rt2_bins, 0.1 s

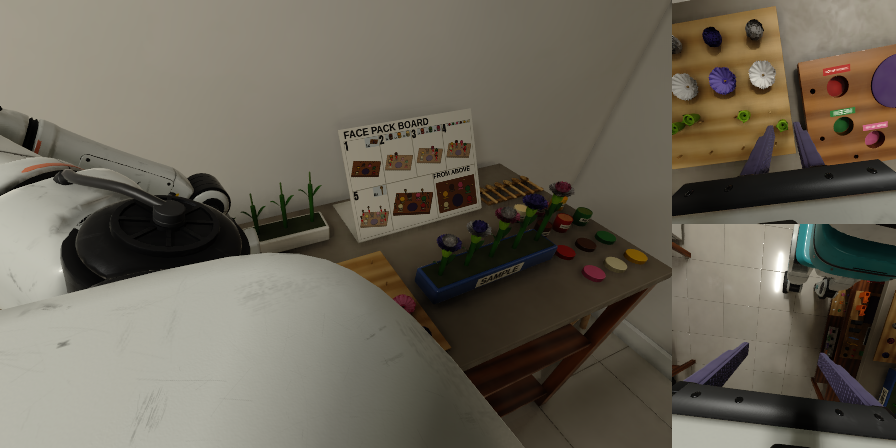R 331 -170 372, 0 0 -100, 0 100 0, 128. L 65 535 64, 0 0 -100, -100 -2 0, 36. Base. Head 69 39. Camera 101 80 604, 28 73 -63, 93 -36 0

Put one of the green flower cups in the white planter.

0 128 128 128 128 128 128 0 128 128 125 128 128 128 184 128 128 128 128 128
